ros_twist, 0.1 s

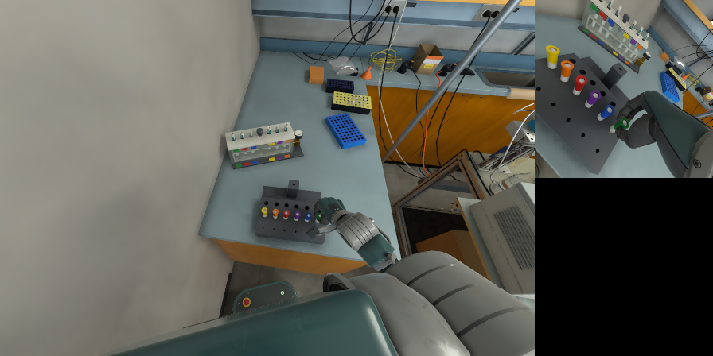R 317 -255 78, 3 1 -100, 100 -8 3, 8, tips 15 36 124, 23 58 125, 6 60 125, -10 40 63, -21 39 57. Base. Head -13 58. Camera 117 -20 737, 52 -11 -85, -22 -98 0

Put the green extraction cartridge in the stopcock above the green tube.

twist: {linear: {x: 0.001, y: 0.000, z: 0.123}, angular: {x: 0.00, y: 0.00, z: 0.00}}
gripper: {position: 0.000}
thumb: {thumb_x: 0.000, thumb_y: 0.000, thumb_z: 0.000}
index: {index_x: 0.000, index_y: 0.000, index_z: 0.000}
middle: {middle_x: 0.000, middle_y: 0.000, middle_z: 0.000}
ring: {ring_x: 0.000, ring_y: 0.000, ring_z: 0.000}
little: {little_x: 0.000, little_y: 0.000, little_z: 0.000}
cmd_vel: {linear: {x: 0.000, y: 0.000}, angular: {z: 0.00}}
head: {pan: 0.00, tilt: 0.00}
